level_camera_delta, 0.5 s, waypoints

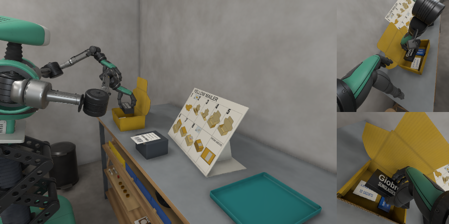R -246 323 1154, 4 100 2, 90 -5 43, 50, tips 15 11 124, 21 76 125, 4 76 125, -13 77 121, -27 72 109. L -380 187 1297, 5 100 -2, -97 5 24, 96, tips 15 10 124, 21 -103 125, 4 -104 126, -13 -104 122, -28 -101 104. Base. Camera 1224, 1 29 96, 100 -4 0

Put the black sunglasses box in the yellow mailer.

R497563506501497500486t501521497i499488498m500492498r500499500l500500500 L525463504500482498500t500500501i500499500m500500500r500500500l500499500 B500500500
